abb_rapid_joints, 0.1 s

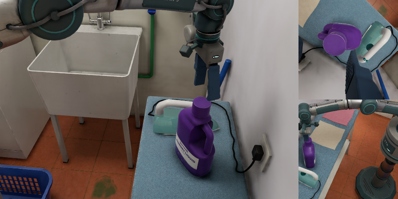R joints 14 69 34 0 76 9, 782 -191 338, 1 0 -100, 40 92 0, 78. Torso joints 430. Camera 257 -583 808, 48 59 -65, 77 -63 0
MoveAbsJ [14.3,68.9,34.1,0.1,76.0,9.5], vmax, fine, tool0;
g_MoveTo 77.6;
Set_torso [430.0];

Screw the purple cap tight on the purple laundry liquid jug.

MoveAbsJ [14.3,68.0,32.2,0.2,79.1,9.4], vmax, fine, tool0;
